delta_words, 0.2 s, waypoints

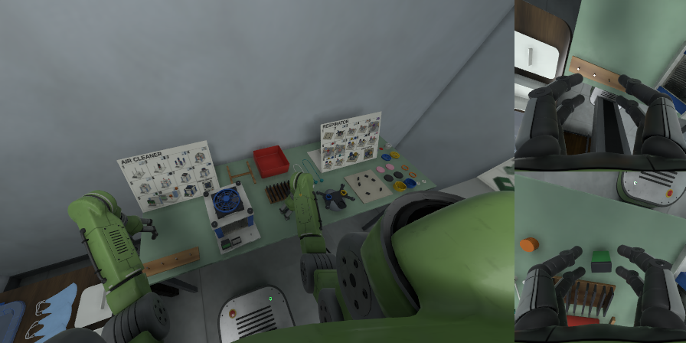R 171 818 392, 0 100 0, -85 -1 -52, 50, tips 18 -33 147, 18 33 147, -18 33 147, -18 -33 147. L -428 678 214, 0 100 0, 77 0 63, 51, tips 18 33 147, 18 -33 147, -18 -33 147, -18 33 146. Base. Head -17 52. Camera 888, 0 78 62, 100 0 0

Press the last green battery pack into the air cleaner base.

R left 2 down 14 tipaway 0 open 1t500500500i500500500m500501500r500501500 L right 0 close 1t500500500i500500500m500500500r500500500 B500500500 E503500
